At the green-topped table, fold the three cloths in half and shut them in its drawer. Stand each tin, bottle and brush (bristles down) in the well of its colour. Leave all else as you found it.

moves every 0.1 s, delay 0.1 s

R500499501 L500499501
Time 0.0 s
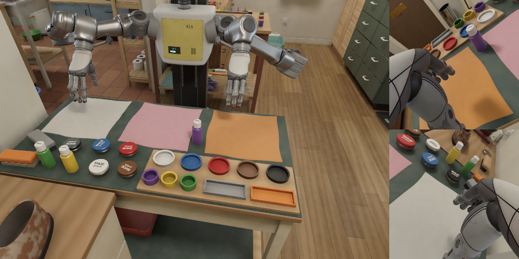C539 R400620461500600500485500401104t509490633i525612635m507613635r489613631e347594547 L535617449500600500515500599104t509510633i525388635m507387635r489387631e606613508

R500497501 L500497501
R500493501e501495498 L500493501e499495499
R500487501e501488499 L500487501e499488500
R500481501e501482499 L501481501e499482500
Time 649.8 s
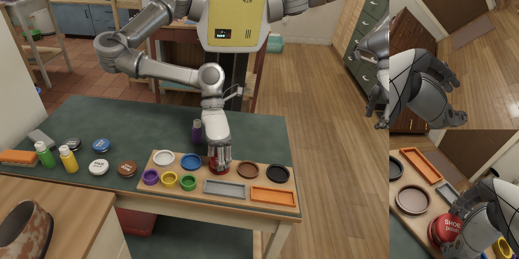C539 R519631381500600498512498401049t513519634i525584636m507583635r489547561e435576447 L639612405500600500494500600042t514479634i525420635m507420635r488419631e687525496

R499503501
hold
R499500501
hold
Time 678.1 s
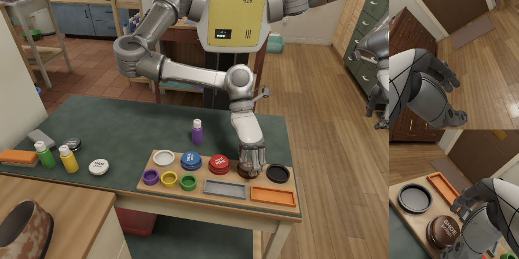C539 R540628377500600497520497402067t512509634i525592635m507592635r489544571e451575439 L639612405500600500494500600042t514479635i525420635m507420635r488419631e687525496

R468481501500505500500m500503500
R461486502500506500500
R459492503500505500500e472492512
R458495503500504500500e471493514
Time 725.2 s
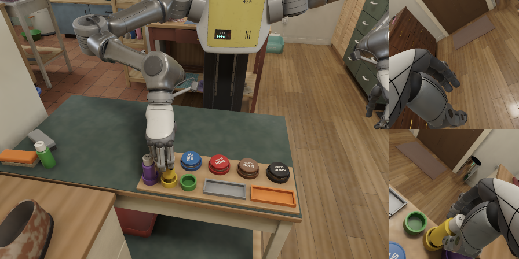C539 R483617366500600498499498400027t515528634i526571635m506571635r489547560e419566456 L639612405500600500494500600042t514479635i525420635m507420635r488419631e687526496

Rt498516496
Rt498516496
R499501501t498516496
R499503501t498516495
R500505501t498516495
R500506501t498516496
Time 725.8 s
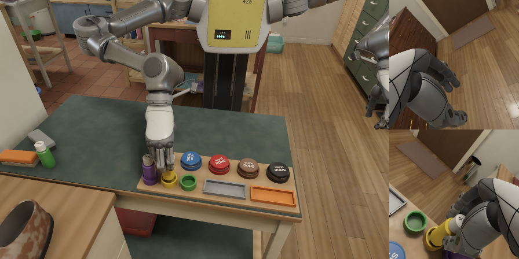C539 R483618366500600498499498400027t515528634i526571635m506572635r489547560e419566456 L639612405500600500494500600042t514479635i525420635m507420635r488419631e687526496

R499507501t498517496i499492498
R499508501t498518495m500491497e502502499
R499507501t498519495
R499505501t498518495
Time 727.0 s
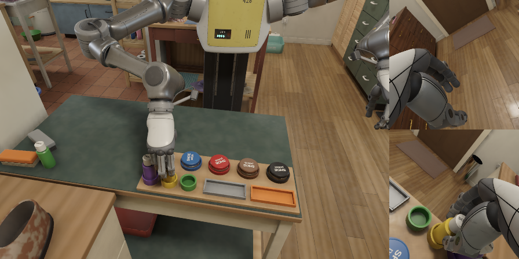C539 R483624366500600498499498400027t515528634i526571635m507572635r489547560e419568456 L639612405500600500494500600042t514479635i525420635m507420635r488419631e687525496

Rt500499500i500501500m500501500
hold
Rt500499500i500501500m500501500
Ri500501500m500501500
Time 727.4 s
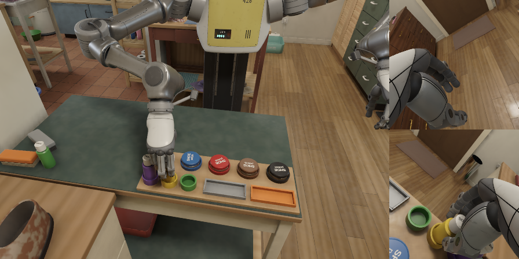C539 R483624366500600498499498400030t515526634i526572635m507573635r489547560e419568456 L639612405500600500494500600042t514479635i525420635m507420635r488419631e687525496

Rt500497500i500503500m500503500
Rt499496500i500504500m500504500
Rt500497500i500504500m500504500r500499502
Rt500499500r500498505
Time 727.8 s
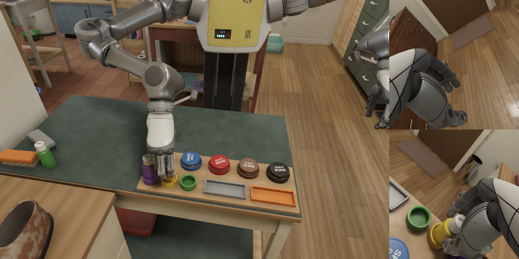C539 R483623366500600498499498400037t514523634i526576635m507577636r489547560e419568456 L639612405500600500494500600042t514479635i525420635m507420635r488419631e687525496

Rr500497507
Rt499497500i499504500m500504500r500498507
Rt499494500i499507500m500506500r500499505
Rr500500503
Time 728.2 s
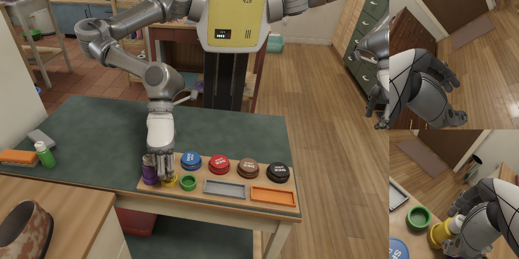C539 R483623366500600498499498400042t514522634i526580635m507580636r489544568e419568456 L639612405500600500494500600042t514479635i525420635m507420635r488419631e687525496

Rr500500502
hold
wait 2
R500494501t500498500i500501500m500502500
R500487501t500499500m500501500
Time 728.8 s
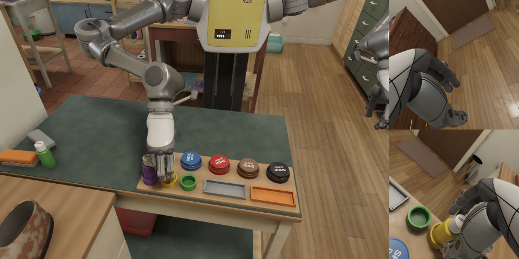C539 R483623366500600498499498400051t513517634i525585635m507584636r489544571e419568456 L639612405500600500494500600042t514479635i525420635m507420635r488419631e687525496

R499479501t499497500i500503500m500503500
R498474502t500499500i500501500m500501500
R490470503t500497500i500503500m500503500
R481469505
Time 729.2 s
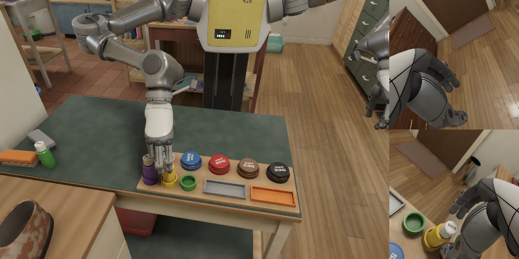C539 R482615367500600498499498400056t513515634i525587635m507587636r489544571e418565456 L639612405500600500494500600042t514479635i525420635m507420635r488419631e687525496

R471478506
R466490508500501500500e483489517
R460497508500502500500e482491519
R455498509500502500500e480492524
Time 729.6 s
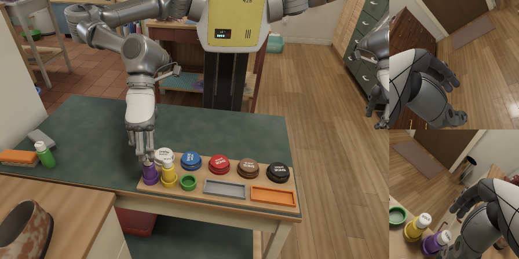C539 R470607369500600498498498400059t512513634i525589635m507589636r489544571e412558462 L639612405500600500494500600042t514479635i525420635m507420635r488419631e687525496

R451498510500503500500e480493526
R449497511500503500500e480492526
R448499511501503500500e482492526
R449499511500503500500e485491525
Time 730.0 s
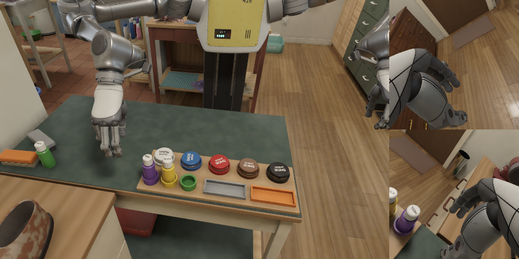C539 R449607372500600498495498400059t512513634i525589635m507589636r489544571e403555473 L638612405500600500494500600042t514479635i525420635m507420635r488419631e687525496

R451500510500503500500
R452500511500503500500
R451501511500503500500
R449502511500503500500
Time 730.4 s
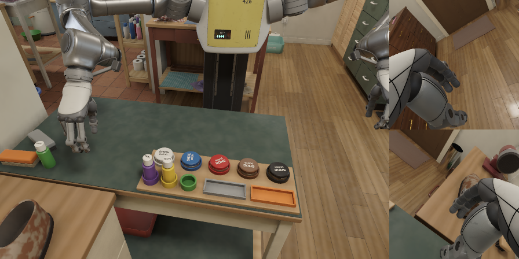C539 R428607377500600498490498400059t512513634i525589635m507589636r489544571e397551484 L638612405500600500494500600042t514479634i525420635m507420635r488419631e687526496

R450503512500503500500
R452504511500503500500
R455506511
R458507510500501500500
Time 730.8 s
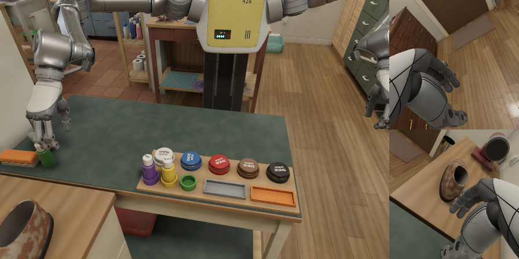C539 R407609381500600498486498401059t512513634i525589635m507589636r489544571e393549493 L638612405500600500494500600042t514479635i525420635m507420635r488419631e687526496

R463509509500501501500e498498505
R467512507500501501500
R475517506
R483523505
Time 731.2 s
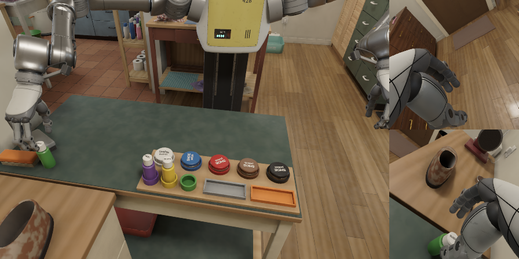C539 R392614384500600499485499401059t512513634i525589635m507589636r489544571e392548497 L638612405500600500494500600042t514479634i525420635m507420635r488419631e687525496

R491524503
R498523501
R500517501
R501512501
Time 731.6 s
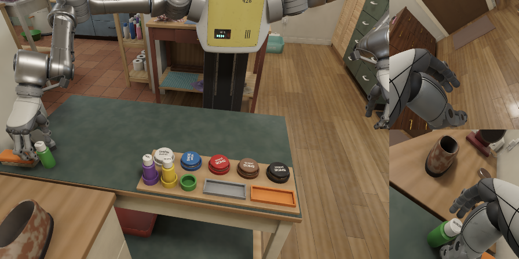C539 R388624384500600499485499401059t512513634i525589635m507589636r489544571e391552497 L638612405500600500494500600042t514479634i525420635m507420635r488419631e687525496

R501506501
hold
hold
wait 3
R501498501
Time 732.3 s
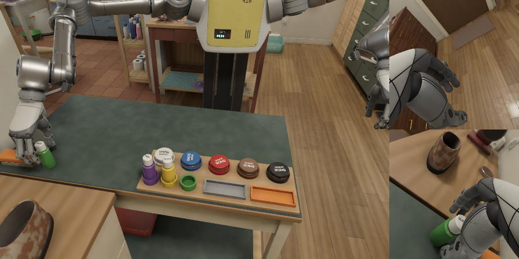C539 R388627384500600499485499401059t512513634i525589635m507589636r489544571e392554496 L638612405500600500494500600042t514479635i525420635m507420635r488419631e687525496

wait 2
R501499501
hold
Rt500503500i500498500m500498500
Rt501506500i500495500m500495500
Rm500495500
Rt500500499i500499500m500499500
Rt500505499i500498500m500497499
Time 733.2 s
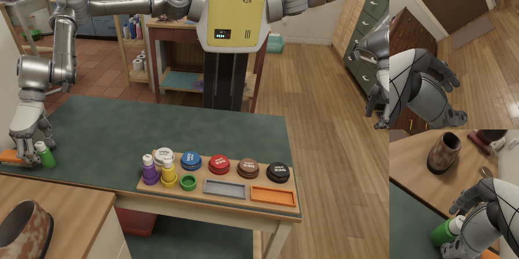C539 R389627384500600499485499401053t513517634i525585635m507585636r489544571e391554496 L638612405500600500494500600042t514479635i525420635m507420635r488419631e687525496

Rt500500501m500498500
Rt500502501m500498500
Rt500508499i500495499m500495499r500500498
Rt500502500i500498500m500498500r500500501
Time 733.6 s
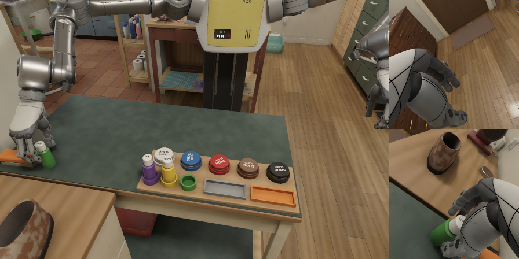C539 R389627384500600499485499401047t513519634i525583635m507582635r489544571e391554496 L638612405500600500494500600042t514479635i525420635m507420635r488419631e687525496

Rt501503500i500496500m500496500r500500501
Rt500502501i500496501m500496501
Rm500496500
Rt500503500i500499500m500499500
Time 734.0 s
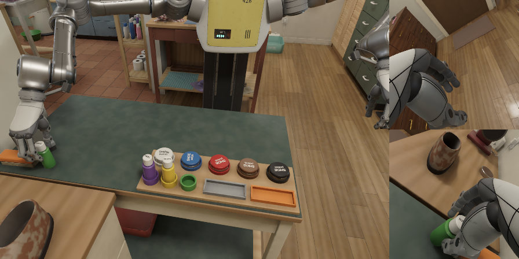C539 R389627384500600499485499401036t514525634i525577636m507577635r489544571e391554496 L638612405500600500494500600042t514479634i525420635m507420635r488419631e687525496

Rt500501500i500499500m500499500
Rt500502500i500497500m500498500
Rt501505500i500494500m500495500
Rt501506500i500494500m500495500
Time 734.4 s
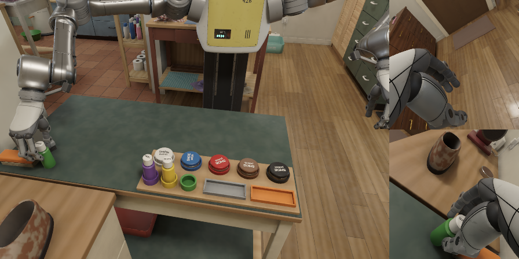C539 R389627384500600499485499401032t515526635i525575636m507575635r489544571e391554496 L638612405500600500494500600042t514479635i525420635m507420635r488419631e687525496

Rt500505499i500498499m500499499
Rt501512497i499496499m500496498r500500497
Rt502519495i499493498m500493497
Rt501517495i499492498r500500497
